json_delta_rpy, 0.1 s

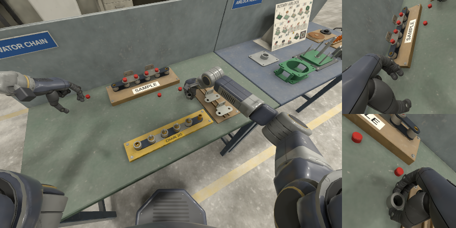R 641 -105 870, 0 0 -100, 90 43 0, 26, tips 15 25 124, 24 67 125, 6 66 125, -10 40 63, -21 39 57. L 433 369 1042, 0 0 -100, -90 43 0, 49, tips 15 -15 124, 24 -79 126, 6 -79 126, -10 -40 66, -21 -39 60. Base. Head 0 54. Camera 107 1 1435, 58 0 -81, 0 -100 0

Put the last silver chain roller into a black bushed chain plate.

{"right": {"position": {"x": -3.2, "y": 0.0, "z": 9.5}, "grip": 0.12, "thumb": {"thumb_x": -1.0, "thumb_y": -4.7, "thumb_z": 2.0}, "index": {"index_x": 0.2, "index_y": 2.0, "index_z": 1.0}, "middle": {"middle_x": 0.1, "middle_y": 2.0, "middle_z": 1.0}}}
